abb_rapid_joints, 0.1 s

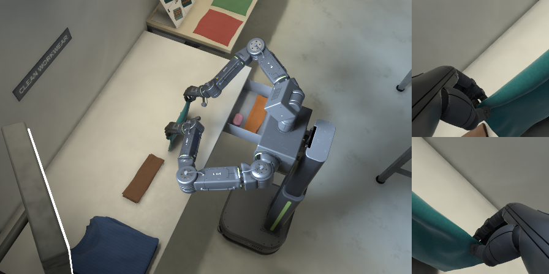R joints 98 45 -120 111 32 -55 93, 575 -166 962, 20 1 -98, 98 1 20, 0, tips 13 33 103, 17 47 106, 4 46 105, -11 40 103, -23 42 92. L joints 80 29 -97 105 29 -76 89, 570 47 959, 20 0 -98, -98 -1 -20, 4, tips 14 -35 102, 18 -51 105, 3 -51 104, -11 -47 102, -24 -48 92. Torso joints 759. Base. Camera 85 891 2641, 16 -46 -87, -92 -39 3
T_ROB_R: MoveAbsJ [98.2,44.9,-119.5,111.0,31.8,-55.4,93.4], vmax, fine, tool0;
T_ROB_R: g_MoveTo 0.1;
T_ROB_R: Set_thumb [13.2,33.5,103.5];
T_ROB_R: Set_index [17.2,46.6,105.7];
T_ROB_R: Set_middle [3.8,45.6,105.4];
T_ROB_R: Set_ring [-10.9,39.9,102.5];
T_ROB_R: Set_little [-23.0,41.5,92.1];
T_ROB_L: MoveAbsJ [79.5,28.7,-96.6,105.0,28.6,-75.6,89.0], vmax, fine, tool0;
T_ROB_L: g_MoveTo 3.5;
T_ROB_L: Set_thumb [13.7,-34.8,102.3];
T_ROB_L: Set_index [18.2,-50.8,105.0];
T_ROB_L: Set_middle [3.1,-51.1,104.2];
T_ROB_L: Set_ring [-10.9,-47.0,102.5];
T_ROB_L: Set_little [-23.6,-48.1,91.8];
Set_torso [759.5];
Set_base [0.0,0.0,0.0];

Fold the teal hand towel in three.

T_ROB_R: MoveAbsJ [100.0,44.6,-119.1,110.5,34.5,-55.3,91.6], vmax, fine, tool0;
T_ROB_R: g_MoveTo 0.0;
T_ROB_R: Set_thumb [14.7,51.5,95.4];
T_ROB_R: Set_index [16.7,33.8,100.7];
T_ROB_R: Set_middle [3.8,39.8,102.6];
T_ROB_R: Set_ring [-10.9,39.8,102.5];
T_ROB_R: Set_little [-23.1,41.5,92.1];
T_ROB_L: MoveAbsJ [83.1,28.4,-98.0,104.4,31.6,-74.9,89.2], vmax, fine, tool0;
T_ROB_L: g_MoveTo 0.0;
T_ROB_L: Set_thumb [15.0,-48.4,96.3];
T_ROB_L: Set_index [17.0,-40.6,101.5];
T_ROB_L: Set_middle [3.4,-47.9,103.1];
T_ROB_L: Set_ring [-10.7,-46.7,102.1];
T_ROB_L: Set_little [-23.6,-48.8,91.8];
Set_base [0.1,0.0,0.0];
